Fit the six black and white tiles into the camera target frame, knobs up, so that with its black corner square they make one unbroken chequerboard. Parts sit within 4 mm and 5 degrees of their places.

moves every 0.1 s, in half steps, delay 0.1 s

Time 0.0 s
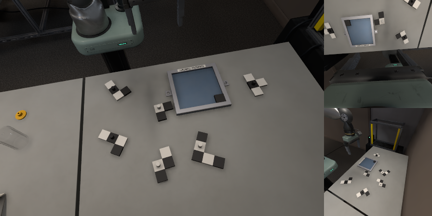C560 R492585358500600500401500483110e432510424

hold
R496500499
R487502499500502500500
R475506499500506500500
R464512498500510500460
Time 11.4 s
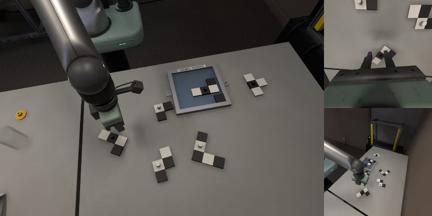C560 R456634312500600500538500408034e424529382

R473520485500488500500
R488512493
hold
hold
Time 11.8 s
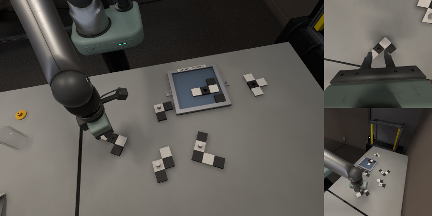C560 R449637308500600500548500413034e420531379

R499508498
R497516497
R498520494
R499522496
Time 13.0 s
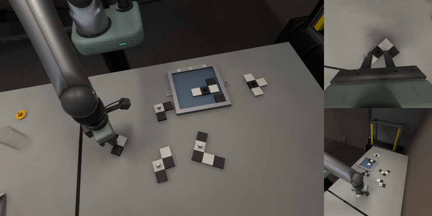C560 R449647307500600500548500412034e421535374

hold
hold
R500498500
R500488500
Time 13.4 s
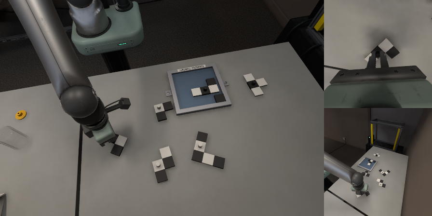C560 R449647307500600500549500413011e421535374

R500476500
R500466500
R500464500
R500478500
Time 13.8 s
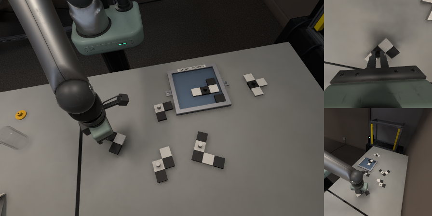C560 R449641307500600500549500413011e420533376

hold
R500500500
hold
R501498502500502500500
R507490504500510500500
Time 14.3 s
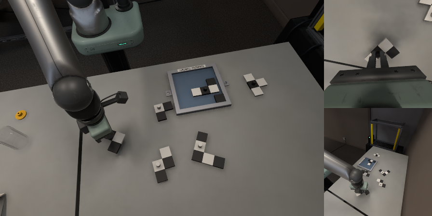C560 R449640307500600500549500413011e420532377

R517480508500518500500
R531478514500530500500
R543482521500544500500
R557488525500558500500
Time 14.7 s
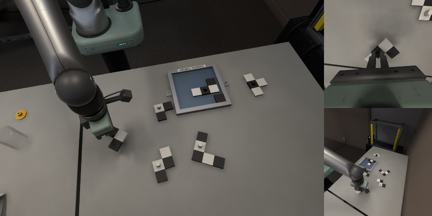C560 R453636308500600500536500407011e422531379

R563492530500566500500
R565496531501568502500
R565496531501568502500
R567498531500568500500
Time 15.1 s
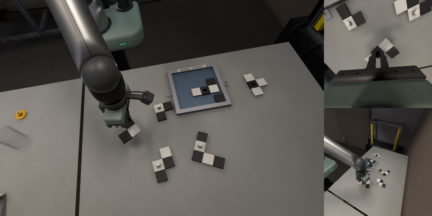C560 R468634316500600500482500402011e434529385

R567500531500568500500
R567500531500568500500
R567500531500568500500
R565500531500568500500
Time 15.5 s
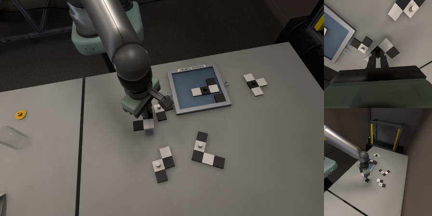C560 R481634322500600500440500420011e442529388

R565500531500568500500
R567500531500570500500e552508529
R567500531498570501500
R567500531498568501500
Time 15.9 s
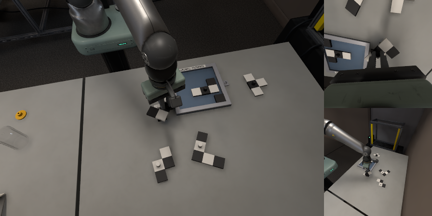C560 R496634328500600501407500462011e453531394

R565500531500568500500
R565502531500568500500
R565502531499566498500
R555504526499558498500
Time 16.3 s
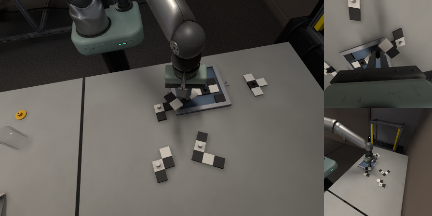C560 R511634335499600500401499514011e463534399

R543506519500546500500
R530512512500530500500
R519518507500518500500
R507524504
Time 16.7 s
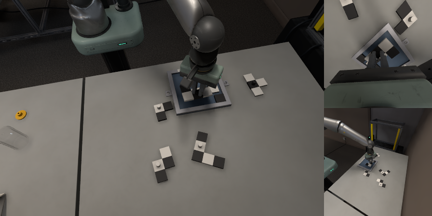C560 R521636340500600500412500548011e470537403

R502526501500502500500
R500516500
hold
hold
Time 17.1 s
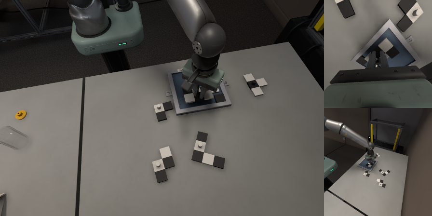C560 R522641340500600500414500551011e472540402

R500504500499500502500
R502510499499500504500
R502512501
R500512500
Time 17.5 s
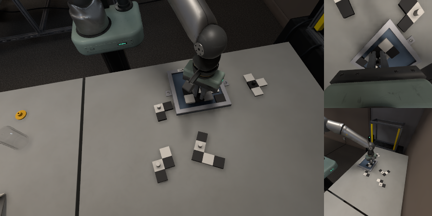C560 R522642340498600500414498551011e473541402

R498510501
R500510500
R502506501
R504504501
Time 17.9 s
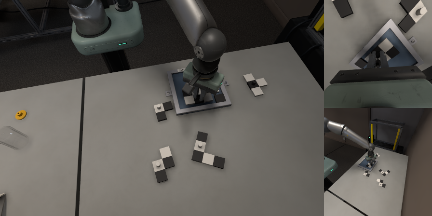C560 R522645340498600500414498551011e474542402

hold
R501500502
hold
hold
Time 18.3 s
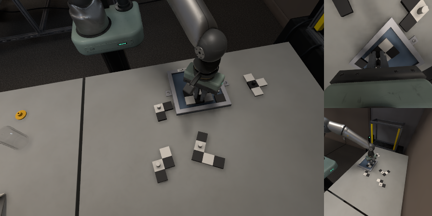C560 R523645341498600500414498551011e474542402

R498490501
R496482501501500498500
R498486501
R499496498
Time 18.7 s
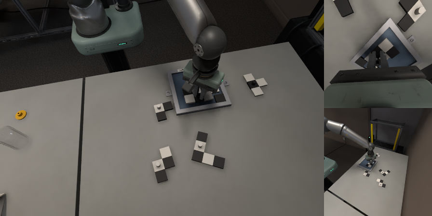C560 R522643341499600500414499551011e473541402

hold
hold
R499500496
R498502492499500498500
R498506492
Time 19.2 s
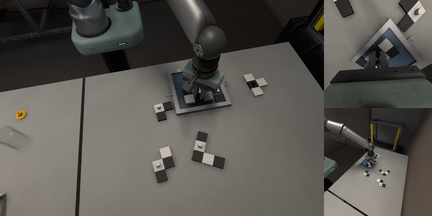C560 R522642340499600500414499551011e473541402

R499510496
R501512498
R502512499
R504508501
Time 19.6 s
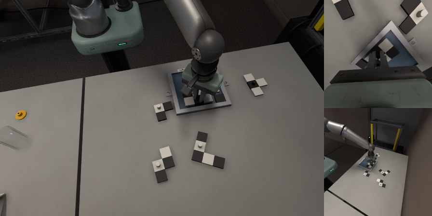C560 R522644339500600500414500551011e473542401

R509504502
R511502501
R511500501
R508500500
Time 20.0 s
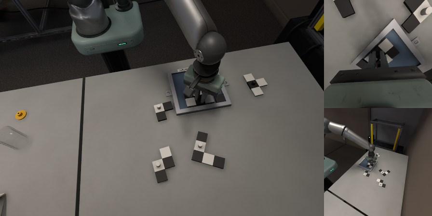C560 R524646339500600500414500551011e474543400

R507500496
R504500493
R502500493
hold
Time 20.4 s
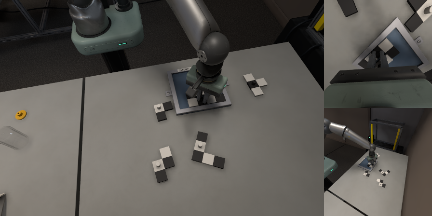C560 R525646338500600500414500551011e475544400

hold
R499500498498500501514
hold
hold
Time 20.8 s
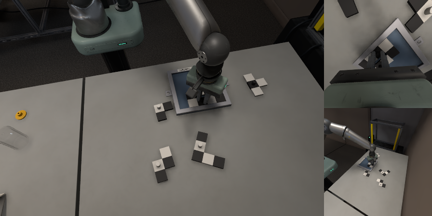C560 R525646338500600500414500551026e475544400

hold
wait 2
R500486500
R501472502
R505470511
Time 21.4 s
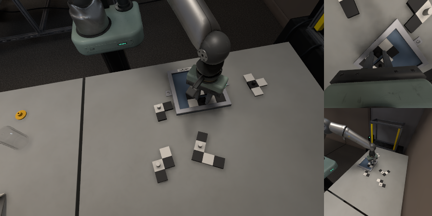C560 R525643338500600499414500551025e474543401

R513476523500500500508
R522488540
R525496551
R520502542
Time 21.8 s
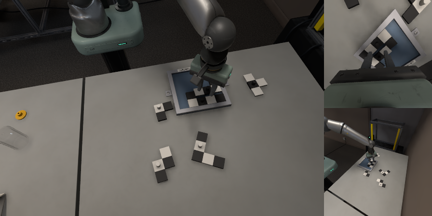C560 R530639346500600499414500551033e474540406

R513508525
R505520511
R501528504502500499500
R500526500
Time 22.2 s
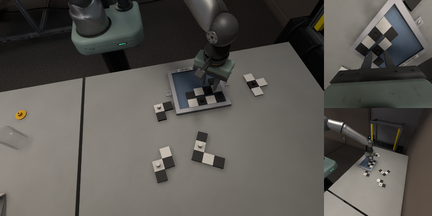C560 R531643350500600500414500551033e476541407

R500518500
R501510502
hold
hold
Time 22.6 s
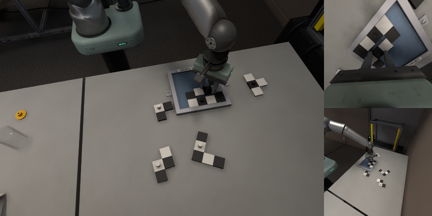C560 R531646350500600500414500551033e477542406

R500500500500500500466
hold
hold
hold
